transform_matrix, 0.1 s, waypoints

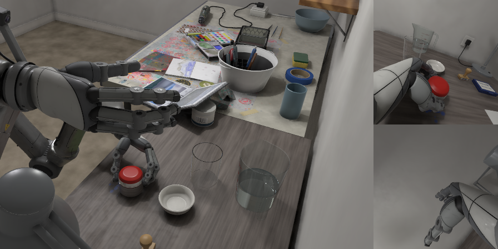R 719 61 1198, 62 78 -3, 78 -62 1, 104, tips 9 -10 133, 25 112 135, 7 113 135, -11 113 131. L 571 251 779, 26 -78 -57, -95 -31 0, 60, tips 12 -11 134, 25 -86 135, 6 -87 136, -11 -87 131. Camera 915 -310 1432, -28 76 -59, 92 39 7
right matrix: 0.011 0.785 0.620 0.719 0.026 -0.620 0.784 0.061 1.000 0.008 -0.027 1.198; gripper: 0.104; thumb: 0.009 -0.010 0.133; index: 0.025 0.112 0.135; middle: 0.007 0.113 0.135; ring: -0.011 0.113 0.131
left matrix: 0.177 -0.951 0.255 0.571 -0.546 -0.311 -0.778 0.251 0.819 -0.002 -0.574 0.779; gripper: 0.060; thumb: 0.012 -0.011 0.134; index: 0.025 -0.086 0.135; middle: 0.006 -0.087 0.136; ring: -0.011 -0.087 0.131

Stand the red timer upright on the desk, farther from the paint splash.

right matrix: 0.010 0.785 0.620 0.720 0.025 -0.620 0.784 0.060 1.000 0.008 -0.026 1.198
left matrix: 0.175 -0.950 0.257 0.571 -0.545 -0.311 -0.778 0.252 0.820 -0.004 -0.573 0.780; gripper: 0.044; thumb: 0.013 -0.016 0.134; index: 0.025 -0.082 0.135; middle: 0.006 -0.085 0.136; ring: -0.011 -0.082 0.131
